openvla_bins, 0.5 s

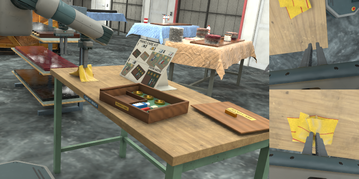R -330 -159 2005, -8 96 29, 56 28 -78, 10. L -504 -261 2144, -9 95 29, -84 9 -54, 13. Base. Camera 526, 9 -96 -28

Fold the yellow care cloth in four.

131 98 120 128 128 128 11 128 128 128 128 128 128 27 128 128 128
